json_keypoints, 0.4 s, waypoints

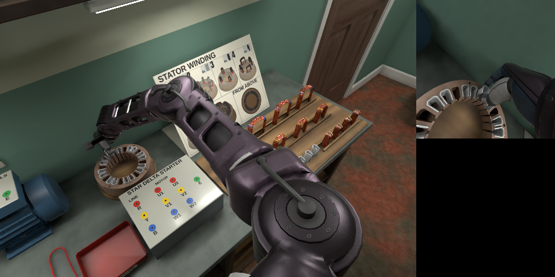R 642 -333 75, -3 11 -99, 96 -28 -5, 3, tips 12 27 105, 13 49 105, 6 36 57, -8 35 51, -18 34 46. Base. Camera 106 -46 674, 32 -59 -74, -90 -44 -4
{"arm": {"points": [644.9, -346.0, 194.7, 630.6, -330.0, 76.1, 653.1, -336.6, 74.8], "thumb": [12.4, 26.9, 104.8], "index": [13.3, 49.4, 104.7], "middle": [5.6, 36.5, 56.8], "ring": [-8.4, 34.9, 50.6], "little": [-17.5, 34.2, 45.7]}, "base": [0.0, 0.0, 0.000]}

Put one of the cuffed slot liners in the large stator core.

{"arm": {"points": [645.1, -346.2, 194.9, 629.3, -329.9, 76.3, 654.9, -337.4, 74.9], "thumb": [12.4, 23.6, 104.8], "index": [13.3, 52.5, 104.6], "middle": [5.6, 36.5, 56.1], "ring": [-8.5, 34.8, 50.5], "little": [-17.6, 34.3, 45.4]}, "base": [-0.1, 0.0, 0.000]}
